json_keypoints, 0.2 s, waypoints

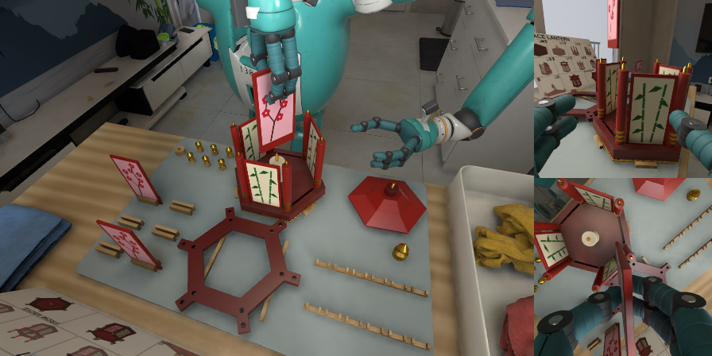R 430 131 1114, 4 6 -100, 63 77 7, 0, tips 0 -7 145, 12 8 147, -12 8 146. L 302 296 935, 50 -86 0, -86 -50 0, 89, tips 0 54 145, 12 -53 146, -12 -53 147. Base. Camera 796 265 1340, -62 -27 -74, -33 94 -7
{"right": {"points": [425.3, 124.7, 1233.4, 423.3, 123.7, 1113.0, 435.9, 139.1, 1114.3], "thumb": [0.0, -7.4, 145.1], "index": [11.5, 8.1, 146.6], "middle": [-11.5, 8.2, 146.3]}, "left": {"points": [241.2, 399.5, 935.2, 254.4, 268.4, 935.4, 348.8, 323.3, 935.4], "thumb": [0.0, 53.6, 145.2], "index": [11.5, -52.6, 146.5], "middle": [-11.5, -52.8, 146.8]}, "base": [0.0, 0.0, 0.000]}

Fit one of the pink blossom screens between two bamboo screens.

{"right": {"points": [404.0, 162.2, 1230.4, 401.7, 161.9, 1110.0, 412.1, 178.9, 1111.4], "thumb": [0.0, 18.4, 129.3], "index": [11.5, -13.2, 135.4], "middle": [-11.5, -12.0, 135.2]}, "left": {"points": [241.2, 399.9, 934.9, 254.2, 268.6, 935.1, 348.9, 323.7, 935.1], "thumb": [0.0, 53.9, 145.2], "index": [11.5, -53.1, 146.3], "middle": [-11.5, -53.4, 146.7]}, "base": [0.1, 0.0, 0.000]}
